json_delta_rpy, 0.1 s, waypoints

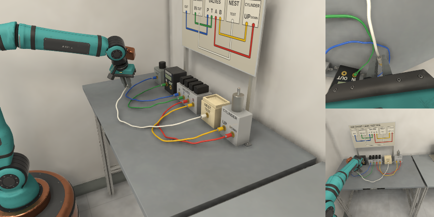R 657 13 82, 26 31 -91, -77 64 0, 13. Camera 309 -1165 558, 37 81 -45, 90 -43 -4

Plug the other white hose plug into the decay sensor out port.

{"arm": {"position": {"x": 76.8, "y": -25.2, "z": 0.0}, "rotation": {"roll": -0.3, "pitch": 0.2, "yaw": -20.7}, "grip": 0.00}}
